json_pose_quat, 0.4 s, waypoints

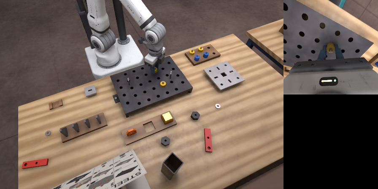R 360 190 843, 0 0 -100, -51 86 0, 27. Base. Camera 909 -76 1522, -53 17 -83, 38 92 -5
{"arm": {"position": [0.360, 0.190, 0.843], "rotation": [0.000, 0.263, -0.965, 0.000], "gripper": 0.027}, "base": [0.000, 0.000, 0.000]}

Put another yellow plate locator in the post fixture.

{"arm": {"position": [0.360, 0.190, 0.832], "gripper": 0.000}}
